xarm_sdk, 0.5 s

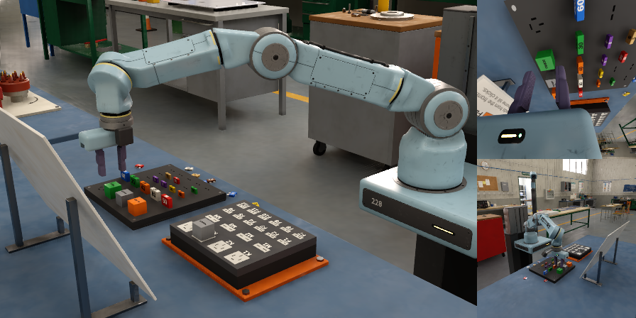R 690 -330 81, 1 -3 -100, -100 0 -1, 35. Base. Camera 1204 792 537, -56 -75 -35, -80 60 -2
arm.set_servo_cartesian([689.6, -330.1, 81.4, -179.4, -1.6, -89.9])
arm.set_gripper_position(412)
base.move(0.0, 0.0, 0.0)

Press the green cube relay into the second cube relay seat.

arm.set_servo_cartesian([698.1, -329.6, 69.2, -179.6, -0.6, -90.2])
base.move(0.0, 0.2, 0.0)
